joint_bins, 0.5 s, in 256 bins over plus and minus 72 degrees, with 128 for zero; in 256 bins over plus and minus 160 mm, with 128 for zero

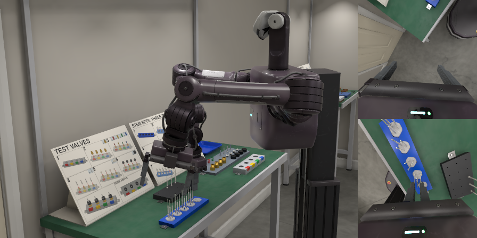R joints 99 17 -113 113 -69 0 -28, 364 -31 887, 0 -1 -100, 54 -84 1, 12. L joints 143 70 -138 101 -74 18 -159, 500 384 1060, 23 -14 -96, -96 12 -25, 110. Torso joints 738. Base. Camera 571 1554 1519, -10 -97 -22, -99 10 -2

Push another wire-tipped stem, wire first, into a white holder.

139 147 122 132 130 135 88 27 128 128 128 128 128 128 128 255 129 128 128 128
